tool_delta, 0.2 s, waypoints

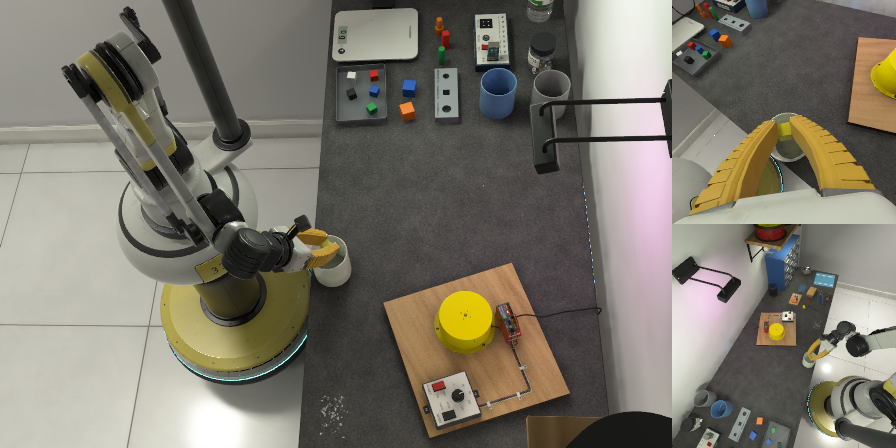R -185 1431 734, 48 76 43, 67 0 -74, 17. Camera 2303, -10 87 48, 99 12 0

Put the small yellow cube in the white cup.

R492501510500500500518
